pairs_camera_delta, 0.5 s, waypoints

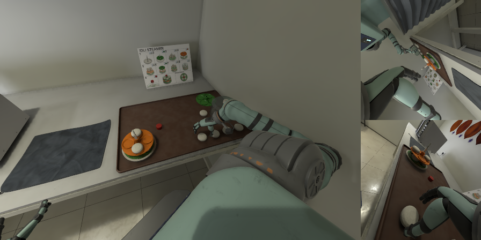R 119 69 628, -1 71 71, -96 -21 20, 68, tips 13 -1 104, 18 80 105, 4 79 106. L -422 252 323, -35 -53 78, -94 26 -24, 81, tips 13 10 103, 18 -89 104, 3 -90 105. Base. Head -44 47. Camera 1551, 0 -68 -73

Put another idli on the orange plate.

R: position x=+0 y=+22 z=+26 rotation rx=+0.2 ry=-0.6 rz=+0.0 grip=-7 thumb thumb_x=+0 thumb_y=+6 thumb_z=+1 index index_x=+0 index_y=-4 index_z=+1 middle middle_x=+0 middle_y=-2 middle_z=+0 | L: position x=+0 y=+0 z=+0 rotation rx=+0.0 ry=+0.0 rz=+0.0 thumb thumb_x=+0 thumb_y=+0 thumb_z=+0 index index_x=+0 index_y=+0 index_z=+0 middle middle_x=+0 middle_y=+0 middle_z=+0 | base forward=+0 left=+0 turn_left=+0.0
